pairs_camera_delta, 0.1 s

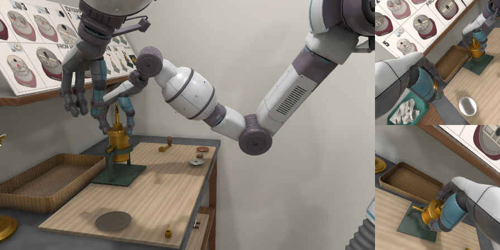R -234 15 1002, 0 97 22, -95 -7 31, 63, tips 22 16 153, 31 99 155, 6 99 155. L -232 -38 696, 0 97 24, 82 14 -56, 30, tips 21 -32 153, 30 -83 155, 5 -83 154. Base. Camera 433, 0 -97 -24

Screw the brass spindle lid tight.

R: position x=-1 y=+0 z=+0 rotation rx=+1.1 ry=+27.3 rz=+6.2 grip=-15 thumb thumb_x=+1 thumb_y=+29 thumb_z=-5 index index_x=-2 index_y=-19 index_z=-3 middle middle_x=+0 middle_y=-11 middle_z=-2 | L: position x=+0 y=+0 z=+0 grip=-1 thumb thumb_x=+0 thumb_y=+0 thumb_z=+0 index index_x=+0 index_y=+0 index_z=+0 middle middle_x=+0 middle_y=+1 middle_z=+0 | base forward=+0 left=+0 turn_left=+0.0
